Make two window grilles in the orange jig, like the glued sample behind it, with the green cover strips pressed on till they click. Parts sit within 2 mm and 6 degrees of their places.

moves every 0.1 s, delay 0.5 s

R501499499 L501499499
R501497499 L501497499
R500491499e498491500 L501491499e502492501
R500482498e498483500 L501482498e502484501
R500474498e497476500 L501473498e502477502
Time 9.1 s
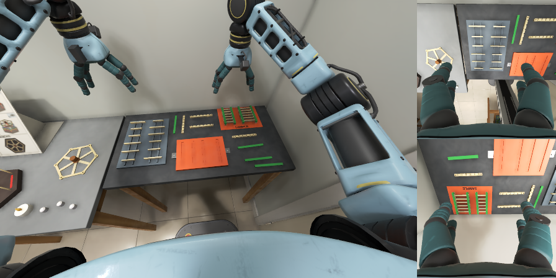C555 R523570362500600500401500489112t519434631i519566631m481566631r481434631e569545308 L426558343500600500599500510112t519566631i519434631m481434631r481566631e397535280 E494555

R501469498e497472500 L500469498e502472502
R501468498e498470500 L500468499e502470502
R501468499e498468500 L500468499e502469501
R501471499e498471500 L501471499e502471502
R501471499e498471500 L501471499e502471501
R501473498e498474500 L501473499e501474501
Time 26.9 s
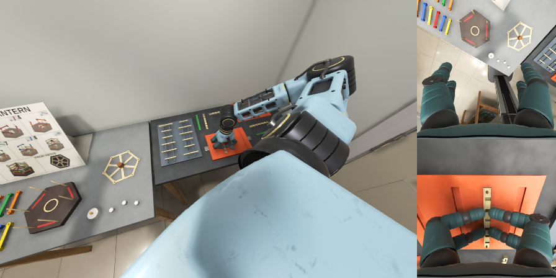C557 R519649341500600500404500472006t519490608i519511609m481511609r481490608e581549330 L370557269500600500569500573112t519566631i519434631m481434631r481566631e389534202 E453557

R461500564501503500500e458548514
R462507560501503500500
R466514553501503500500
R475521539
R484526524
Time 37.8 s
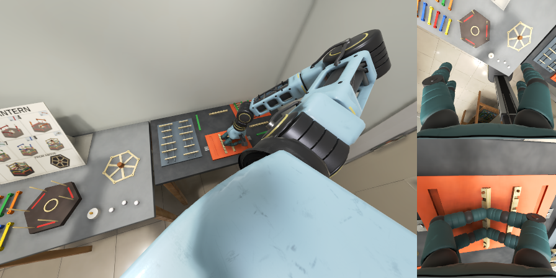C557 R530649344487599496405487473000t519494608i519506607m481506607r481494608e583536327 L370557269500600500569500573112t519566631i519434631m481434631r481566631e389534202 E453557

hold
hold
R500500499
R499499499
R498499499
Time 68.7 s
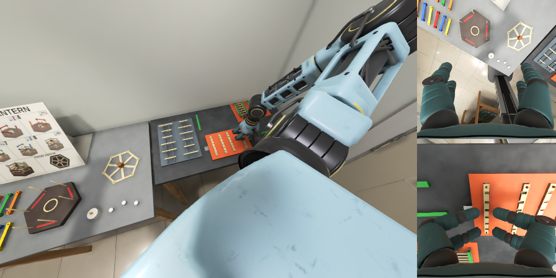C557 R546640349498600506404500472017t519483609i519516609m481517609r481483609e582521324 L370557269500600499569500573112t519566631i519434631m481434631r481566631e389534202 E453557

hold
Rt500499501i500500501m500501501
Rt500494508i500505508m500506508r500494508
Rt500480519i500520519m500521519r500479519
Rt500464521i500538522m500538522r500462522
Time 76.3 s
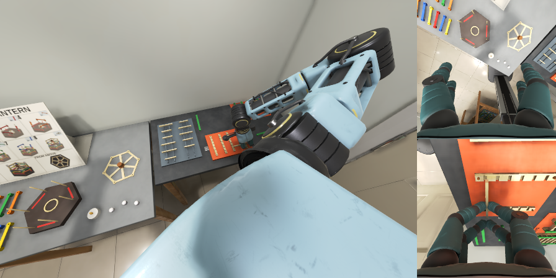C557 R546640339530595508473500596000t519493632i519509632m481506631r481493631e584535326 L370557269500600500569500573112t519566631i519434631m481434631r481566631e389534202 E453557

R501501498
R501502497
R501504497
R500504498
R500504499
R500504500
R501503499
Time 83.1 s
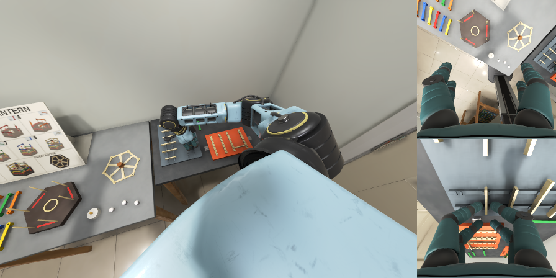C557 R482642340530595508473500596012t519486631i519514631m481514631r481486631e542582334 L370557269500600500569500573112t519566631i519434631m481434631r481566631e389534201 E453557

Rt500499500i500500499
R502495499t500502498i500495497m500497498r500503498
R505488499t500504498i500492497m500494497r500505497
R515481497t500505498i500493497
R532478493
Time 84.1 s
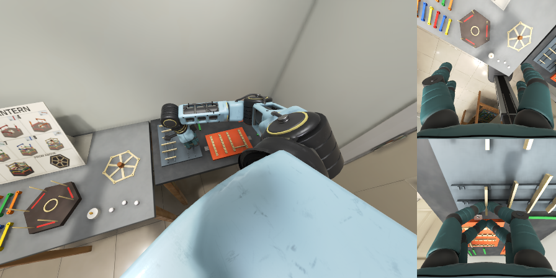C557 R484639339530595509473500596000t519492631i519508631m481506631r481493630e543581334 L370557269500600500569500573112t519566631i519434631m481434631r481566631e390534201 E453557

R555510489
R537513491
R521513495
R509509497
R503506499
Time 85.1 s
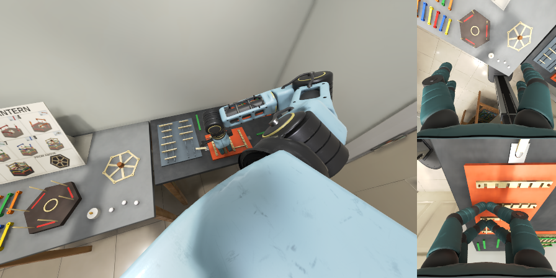C557 R521640332530595509473500596000t519494630i519506630m481506631r481493630e576559332 L370557269500600500569500573112t519566631i519434631m481434631r481566631e389534202 E453557

R485481505t500499500i500499500m500499499r500501499
R466477514t500496501i500503501m500503500r500497500e477517508
R448481522t500496501i500505501m500505501r500496501
R431488529i500504501
R422495532m500503500
R420500531i500501500
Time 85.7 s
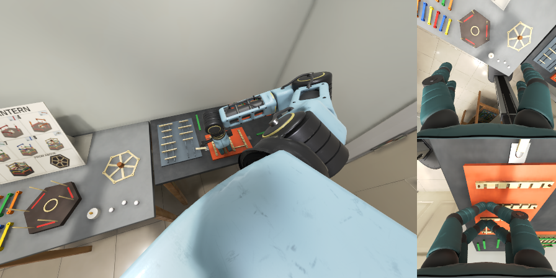C557 R521639333530595508473500596000t519493630i519506630m481506631r481493630e575560332 L370557269500600500569500573112t519566631i519434631m481434631r481566631e389534202 E453557

R425504527r500499500
R442510520
R461514513
R480513507
hold
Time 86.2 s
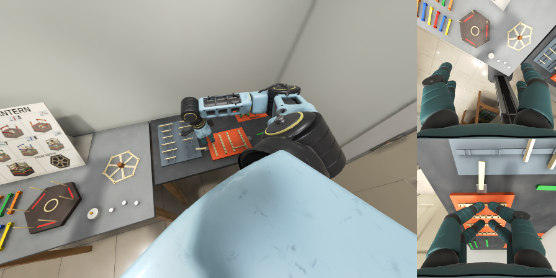C557 R498634343530595508473501596005t519489631i519510631m481511631r481490631e561572335 L370557269500600500569500573112t519566631i519434631m481434631r481566631e389534201 E453557

hold
hold
hold
hold
R500505499t500497500i500503500m500503500r500497500
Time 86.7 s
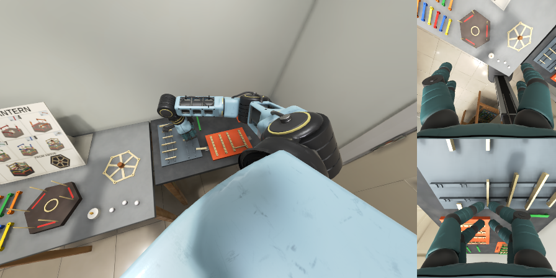C557 R480638349531595508473501596005t519489631i519511631m481511631r481489631e539580335 L370557269500600500569500573112t519566631i519434631m481434631r481566631e390534201 E453557

R500510499
R500513499
R501511499
R501507499
hold
hold
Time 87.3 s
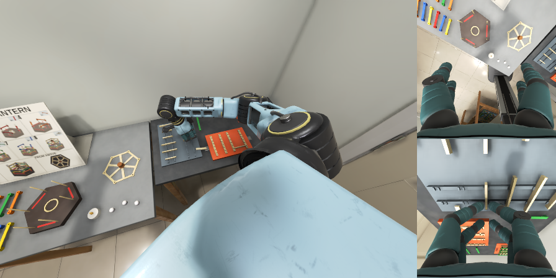C557 R479639350530595508473500596008t519488631i519512631m481512631r481488631e538580335 L370557269500600500569500573112t519566631i519434631m481434631r481566631e389534201 E453557

hold
hold
Rt500506500i500495500m500496500r500505500
hold
Rt500506500i500495500m500496500r500506500
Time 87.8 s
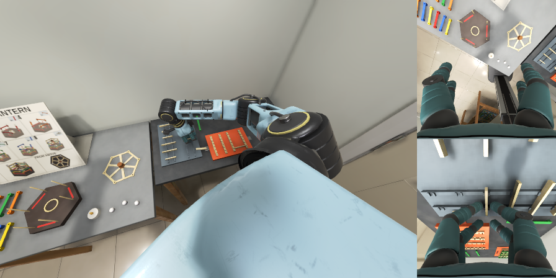C557 R479643350530595508473500596011t519486631i519514631m481514631r481486631e538582334 L370557269500600500569500573112t519566631i519434631m481434631r481566631e389534201 E453557

Rt500505500i500495500m500495500r500506500
R502494499t500501500i500499500r500506500
R505485498m500495500
R517479493t500503499i500496499m500499500r500502499e517490506
R535477485t500507497i500491496m500494497r500506496e535486506
R555482477r500507496e553481504
R571488470i500491496
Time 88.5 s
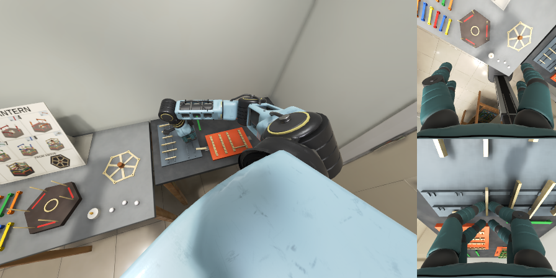C557 R479643350530595508473500596001t519492632i519510632m481510631r481492631e538582334 L370557269500600500569500573112t519566631i519434631m481434631r481566631e389534201 E453557

R580494467
R582498465
R573504468
R559511474
R540515482
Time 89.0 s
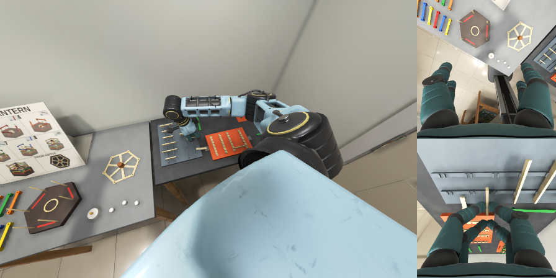C557 R487636346529595509473499596000t519493631i519509632m481507631r481495631e548577336 L370557269500600500569500573112t519566631i519434631m481434631r481566631e390534201 E453557

R523514490
R511510495
R504506498
R502504499
hold
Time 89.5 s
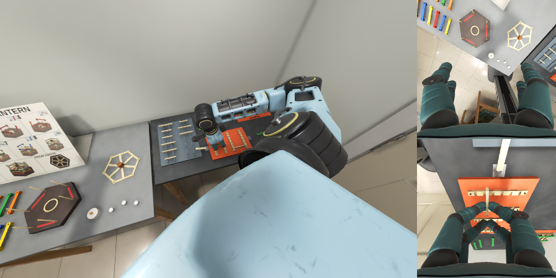C557 R515636335529595510472499596000t519493631i519509632m481507631r481495631e572562333 L370557269500600500569500573112t519566631i519434631m481434631r481566631e389534202 E453557

hold
hold
R500499499
hold
hold
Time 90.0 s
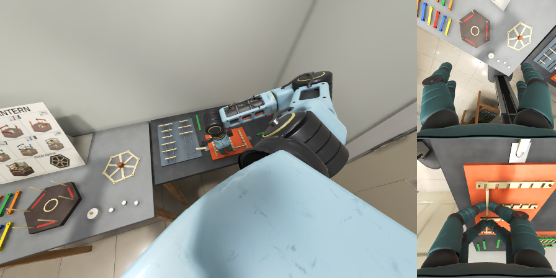C557 R521640332530595509473500596000t519493631i519509632m481507631r481495631e576560332 L370557269500600500569500573112t519566631i519434631m481434631r481566631e389534202 E453557

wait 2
R501501498
R501503498
R502505498
R501506498
R501505499
R501505499
hold
R501503499
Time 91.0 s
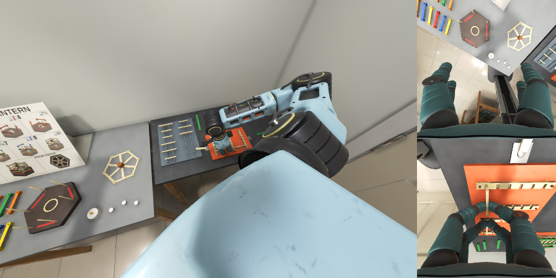C557 R521641332530595509473500596000t519493631i519509632m481507631r481495631e575560332 L370557269500600500569500573112t519566631i519434631m481434631r481566631e389534202 E453557

hold
hold
hold
Rt500503499i500495498m500497499r500503499
Rt500499500i500499500m500501500r500501500
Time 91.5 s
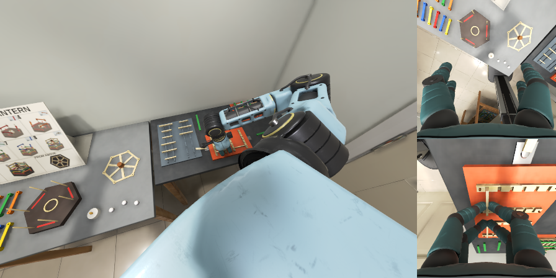C557 R522643332530595508473500596000t519493631i519509632m481507631r481495631e575561332 L370557269500600500569500573112t519566631i519434631m481434631r481566631e389534202 E453557

Rt500498500i500502500m500502500r500498500
Rt500496500i500504500m500503500r500496500
Rm500501500
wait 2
Ri500503501
R500495500t500498501
R498485501i500503501
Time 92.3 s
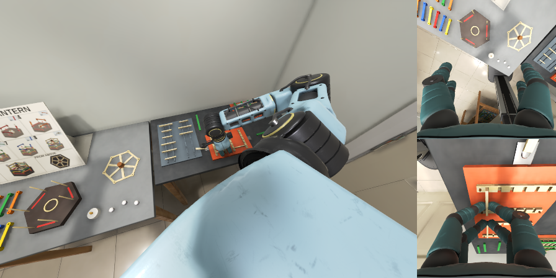C557 R522643332530595508473500596003t519492631i519510631m481509631r481493631e575561332 L370557269500600500569500573112t519566631i519434631m481434631r481566631e389534202 E453557

R488476507t500498500i500501500r500499500
R472471516t500500499i500498500
R454474527m500501500r500499500
R439482537r500499500e451537512
R430491543
R425496546
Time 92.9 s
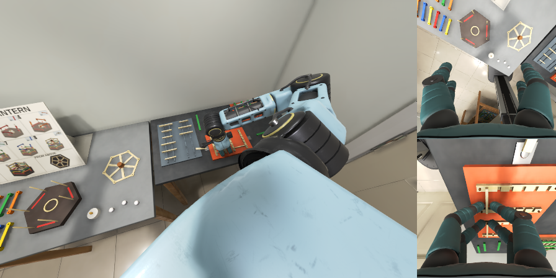C557 R521642332530595509473500596009t519489632i519514632m481510631r481491631e575561332 L370557269500600500569500573112t519566631i519434631m481434631r481566631e389534202 E453557

R426500544i500499499
R430504541
R442509533
R459514523
R476514513
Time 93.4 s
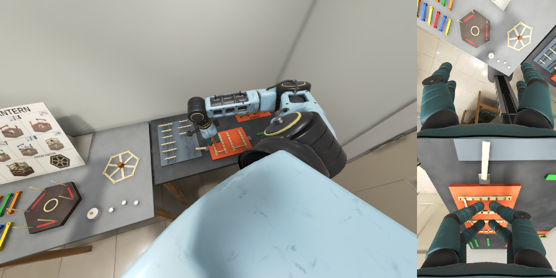C557 R505634343530595508473501596007t519489631i519512632m481511631r481489631e563570335 L370557269500600500569500573112t519566631i519434631m481434631r481566631e389534202 E453557

R489510506
hold
hold
R501501500
hold
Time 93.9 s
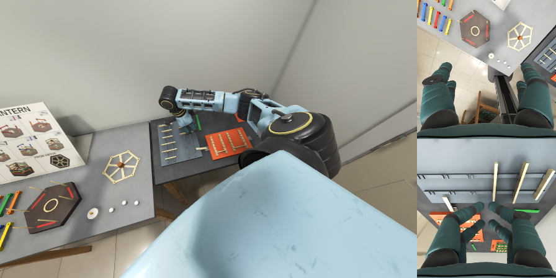C557 R480636358531595507473502596006t519489631i519511631m481511631r481489631e537578336 L370557269500600500569500573112t519566631i519434631m481434631r481566631e390534201 E453557

hold
hold
R500504499t500497500i500503500m500503500r500497500
R500509499
R500511499
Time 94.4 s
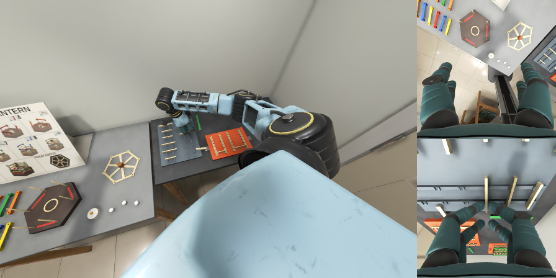C557 R476639360530595508473500596006t519489631i519511631m481511631r481489631e534579336 L370557269500600500569500573112t519566631i519434631m481434631r481566631e389534201 E453557

R500510499
hold
hold
hold
R501500499
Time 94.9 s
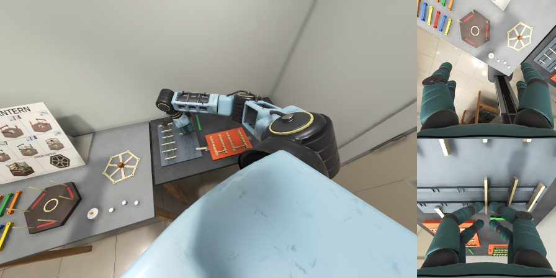C557 R476640360530595508473500596010t519486631i519513631m481513631r481487631e533579336 L370557269500600500569500573112t519566631i519434631m481434631r481566631e389534201 E453557

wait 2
Rt500504500i500496500m500495500r500505500
hold
Rt500504500i500496500r500505500
Rt500504500i500496500m500495500r500505500
Rt500504500i500496500m500495500r500505500
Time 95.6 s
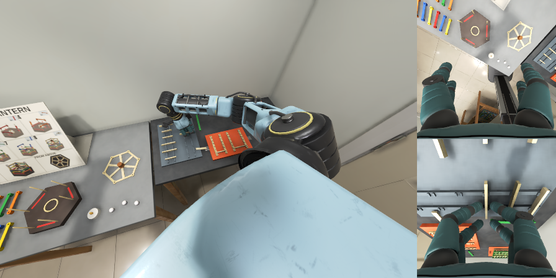C557 R476642360530595509473500596012t519486631i519514631m481514631r481486631e533580335 L370557269500600500569500573112t519566631i519434631m481434631r481566631e389534201 E453557

Rt500505500i500496500m500495500
R502494499t500502499i500496498m500497498r500504498
R504486499t500503498i500494497m500495497r500506497
R515478497
R533475494499500500500t500506498i500492497m500492497r500508497
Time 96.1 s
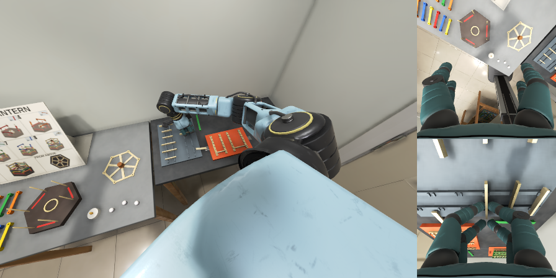C557 R476643360530595508473500596002t519491631i519509631m481508631r481492631e533580335 L370557269500600500569500573112t519566631i519434631m481434631r481566631e389534201 E453557

R553478489498500499500e552484506
R569484485497500499500e565478503
R579490481496500498500e572471499
R585495477495500498500e575461494
R588498476495500498500
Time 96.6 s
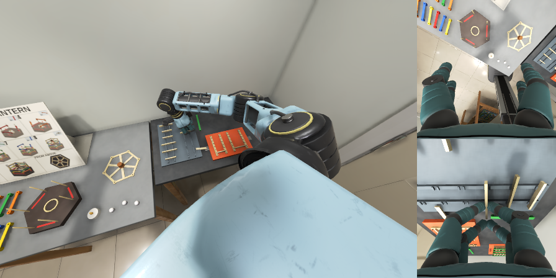C557 R478638359530595509473500596000t519492631i519508631m481507631r481494631e535579336 L370557269500600500569500573112t519566631i519434631m481434631r481566631e390534201 E453557

R590500476495501498500
R589501478495501498500
R585502479495501498500
R574507483
R557514486496500498500
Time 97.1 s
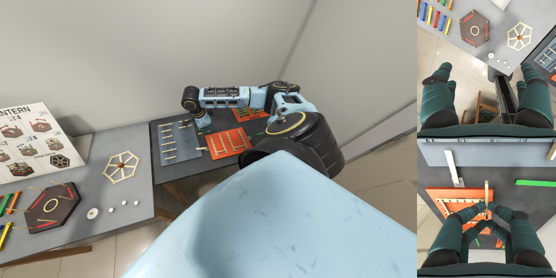C557 R505633353530595506472503596000t519493631i519509631m481506631r481494631e559570336 L370557269500600500569500573112t519566631i519434631m481434631r481566631e389534201 E453557

R539517491
R521514495
R509510498
R504506499
R501504499
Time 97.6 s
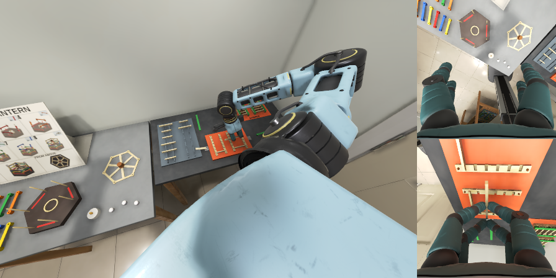C557 R537635346532595501473508596000t519493631i519509631m481506631r481494631e581545330 L370557269500600500569500573112t519566631i519434631m481434631r481566631e389534202 E453557

hold
hold
hold
hold
hold
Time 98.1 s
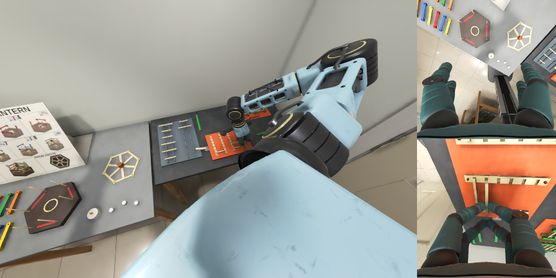C557 R544640344533594499473511596000t519493631i519509631m481506631r481494631e583540328 L370557269500600500569500573112t519566631i519434631m481434631r481566631e389534202 E453557

hold
R500499498
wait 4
R501501499500501500500
R501503498
R501504498
R500504498
R500504499
R500503499
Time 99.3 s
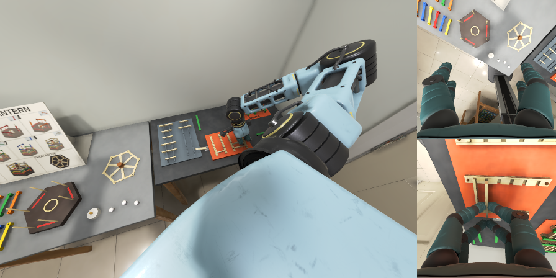C557 R544640344533594499473511596000t519493631i519509631m481506631r481494631e583540328 L370557269500600500569500573112t519566631i519434631m481434631r481566631e389534202 E453557

R500503499
hold
hold
hold
hold
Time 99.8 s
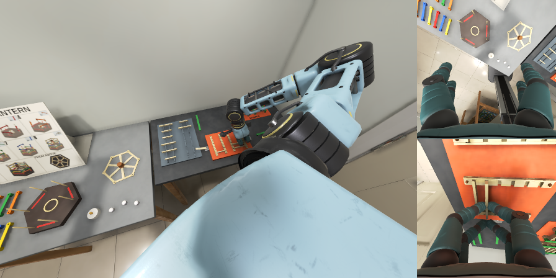C557 R544642344533594499473511596000t519493631i519509631m481506631r481494631e583542328 L370557269500600500569500573112t519566631i519434631m481434631r481566631e389534202 E453557

Rt500502499i500496498m500496498r500504498
Rt500501500i500501500m500501500r500501500
Rt500498500i500502500m500502500r500498500
Rt500496500i500503500m500503500r500496500
hold
Rt500498500m500502500r500496500
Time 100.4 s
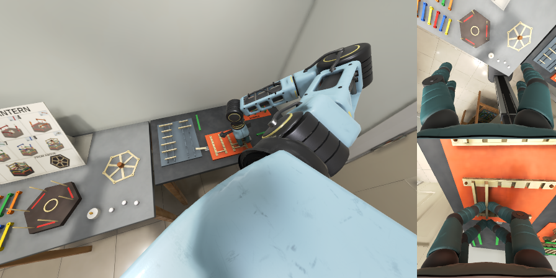C557 R544643344533594499473511596000t519493631i519509631m481506631r481494631e583542329 L370557269500600500569500573112t519566631i519434631m481434631r481566631e389534202 E453557

Ri500499500
Ri500499500m500501500
R500495499
R499486499
R490476503501501500500
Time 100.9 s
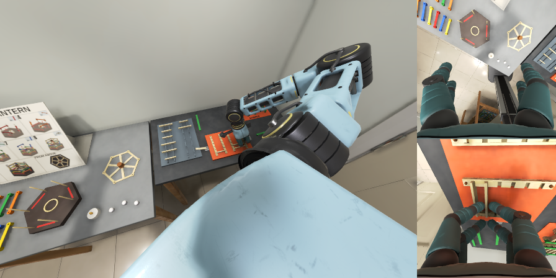C557 R544643344533594499473511596007t519489631i519512631m481510631r481491631e583542329 L370557269500600500569500573112t519566631i519434631m481434631r481566631e389534202 E453557

R474469509502501501500
R455472516502500501500
R438479521503500501500
R427488525503499501500
R421494526503500501500
R417497527503500501500e436567518
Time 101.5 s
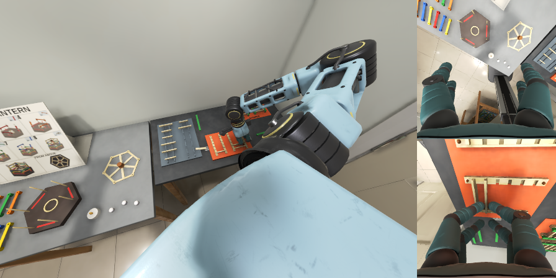C557 R543638344533595499474510596006t519489631i519511631m481511631r481489631e583540328 L370557269500600500569500573112t519566631i519434631m481434631r481566631e389534202 E453557

R416498527504500501500
R414499529505499501500
R414500529
R418502528505499501500
R425505525
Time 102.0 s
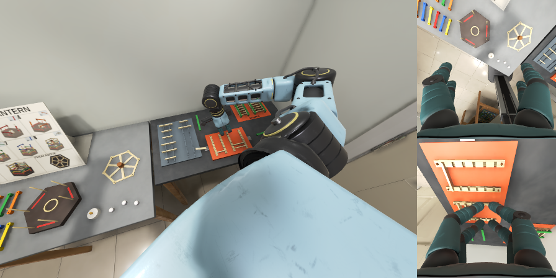C557 R518632354531595502474507596006t519489631i519511631m481511631r481489631e575557333 L370557269500600500569500573112t519566631i519434631m481434631r481566631e389534202 E453557

R441510519504498501500
R460516512
R478516506503499501500
R491512502
hold
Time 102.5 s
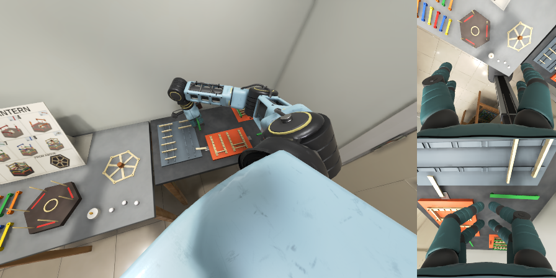C557 R486633366531595505474503596006t519489631i519511631m481511631r481489631e545575338 L370557269500600500569500573112t519566631i519434631m481434631r481566631e389534201 E453557

hold
hold
hold
hold
R502505499t500497500i500503500m500503500r500497500
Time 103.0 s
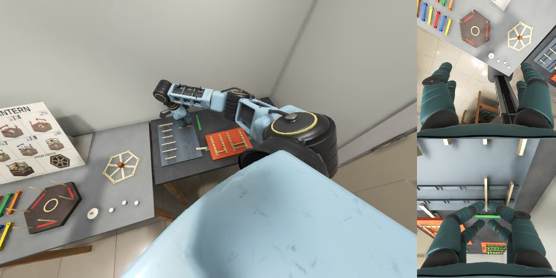C557 R473638370530595508473501596006t519489631i519511631m481511631r481489631e527577336 L370557268500600500569500573112t519566631i519434631m481434631r481566631e390534201 E453557

R503510498
R503513498
R502511498
R501507499
hold
hold
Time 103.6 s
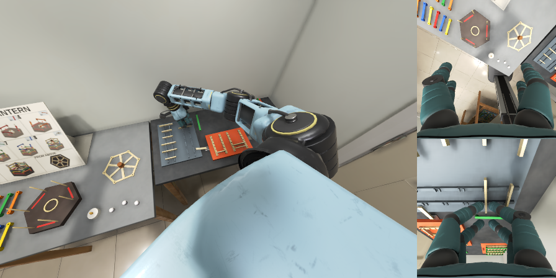C557 R473639370530595508473500596009t519487631i519512631m481512631r481487631e527577336 L370557269500600500569500573112t519566631i519434631m481434631r481566631e389534201 E453557

hold
hold
hold
hold
R502499499
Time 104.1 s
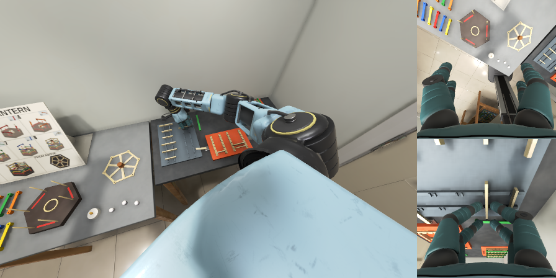C557 R473642370530595508473500596012t519486631i519514631m481514631r481486632e527579335 L370557269500600500569500573112t519566631i519434631m481434631r481566631e389534201 E453557

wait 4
Rt500505500i500494500m500494500r500506500
hold
Rt500505500r500506500
Rt500505500i500494500m500494500r500506500
R502494499t500506500i500499500r500505500
R505485498t500503498i500494497m500495497r500505497
R516478495t500503497i500492495m500494496r500506496
